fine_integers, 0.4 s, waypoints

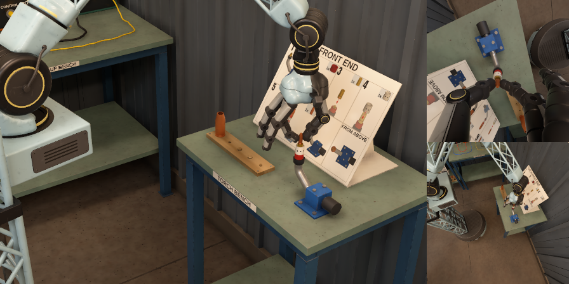R 647 -325 1029, 1 0 -100, -84 54 0, 6, tips 0 -16 175, 30 93 176, 0 13 177, -30 94 176. Base. Camera -516 -1256 1880, 59 63 -51, 74 -68 1
64718,-32543,102945,-15016,27534,-35,559,0,-1623,17508,3034,9344,17644,0,1266,17746,-3034,9377,17634,0,0,0

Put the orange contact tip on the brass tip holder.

64718,-32543,102745,-15362,27341,-32,746,0,-1734,17510,3034,9358,17633,0,1379,17749,-3034,9390,17624,8,-1,12
